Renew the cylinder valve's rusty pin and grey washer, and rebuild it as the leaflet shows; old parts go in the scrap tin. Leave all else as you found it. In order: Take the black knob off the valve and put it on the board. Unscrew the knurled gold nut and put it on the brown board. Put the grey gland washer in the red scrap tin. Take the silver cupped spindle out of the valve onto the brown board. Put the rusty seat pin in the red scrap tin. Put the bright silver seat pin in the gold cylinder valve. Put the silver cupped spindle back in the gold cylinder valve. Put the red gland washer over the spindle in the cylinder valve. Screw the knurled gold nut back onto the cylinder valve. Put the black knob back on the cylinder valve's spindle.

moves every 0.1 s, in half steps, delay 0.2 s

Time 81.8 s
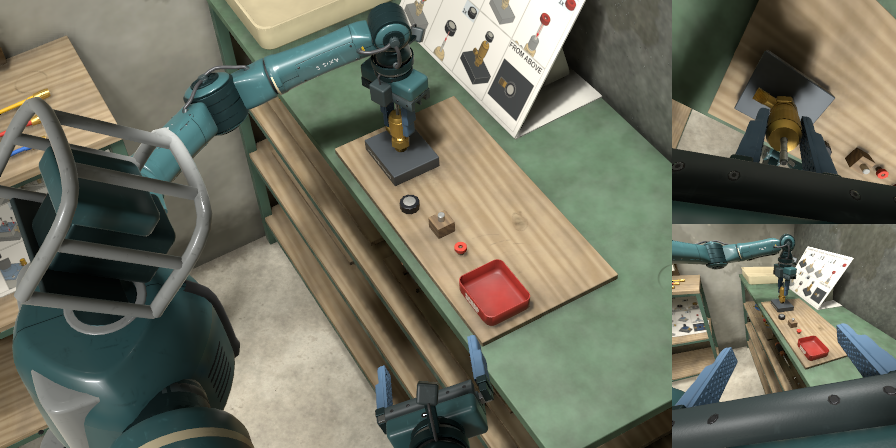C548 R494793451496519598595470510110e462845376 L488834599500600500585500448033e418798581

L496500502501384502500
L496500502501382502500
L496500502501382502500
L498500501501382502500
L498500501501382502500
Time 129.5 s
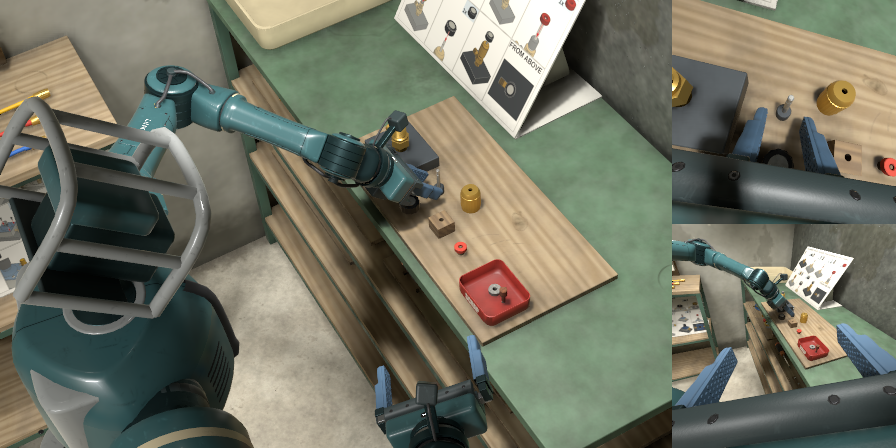C548 R494793451496519598595470510110e462845376 L502848577561572533547500412037e400797587

L510506507500500500474
L503504503
hold
hold
hold
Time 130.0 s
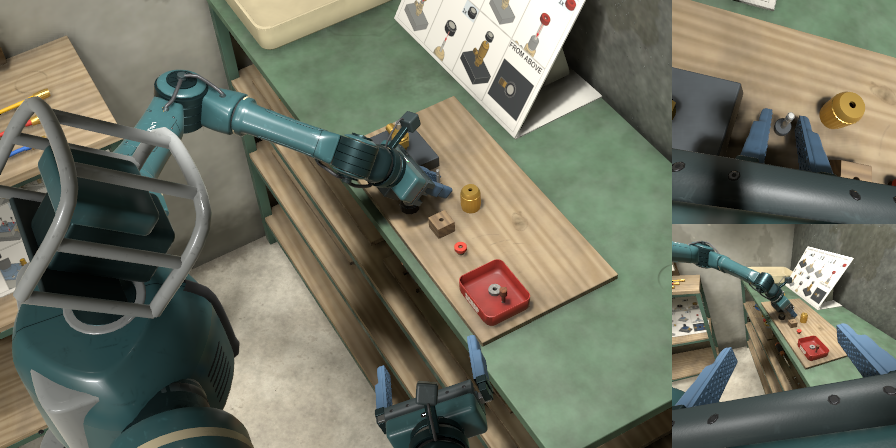C548 R494793451496519598595470510110e462845376 L505851579561572533547500412018e402799586

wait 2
L500488500
L498474501500498500490
L483452512500496500500
L467436523500494500500
L452426534500492500500
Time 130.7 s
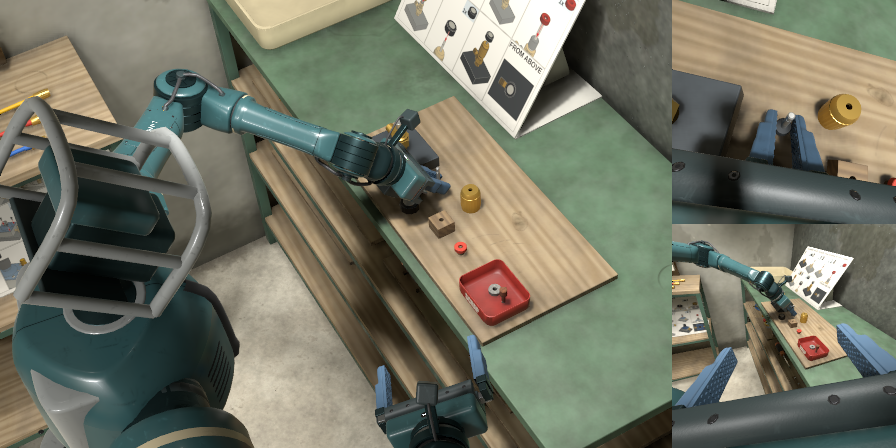C548 R494793451496519598595470510110e462845376 L505847579561572533548500412017e401797587

L446428537500490500500
L440436542500490500500
L436450543500490500500
L444468538500492500500
L460482528500494500500
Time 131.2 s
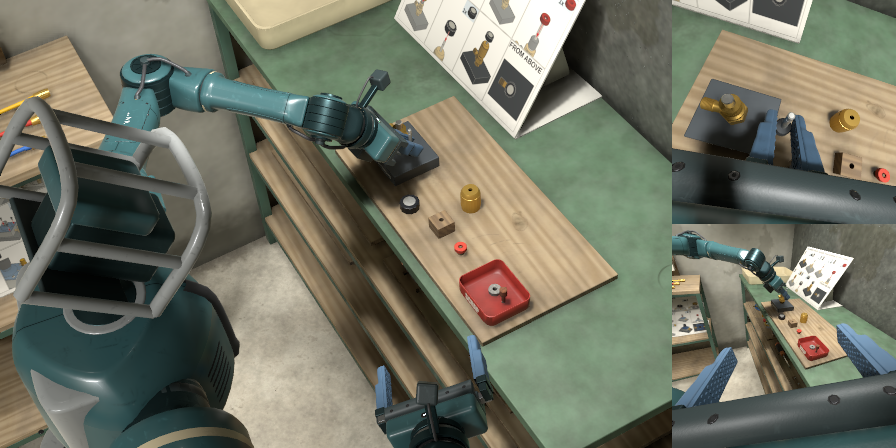C548 R494793451496519598595470510110e462845376 L491830588558572538554500416017e386789589

L480494515
hold
L500500500
L500500500
L501500502
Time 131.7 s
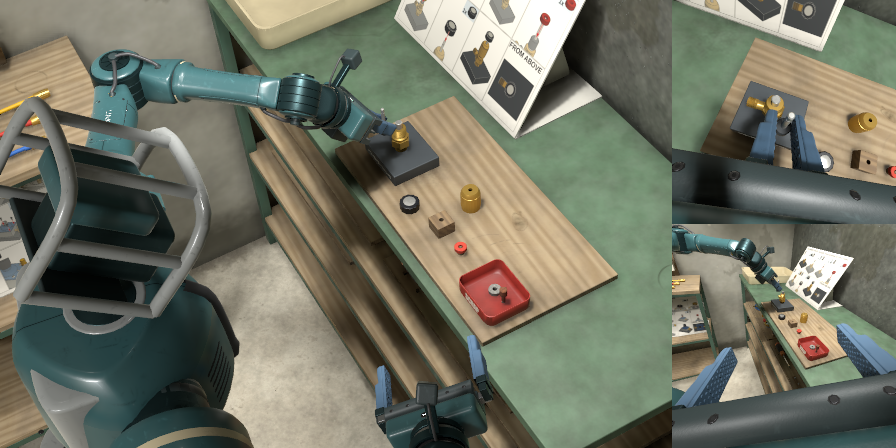C548 R494793451496519598595470510110e462845376 L484826593557572540557500418017e380788589

L511502515
L524504529
L528504534
L524504529
L515502520
L507504512
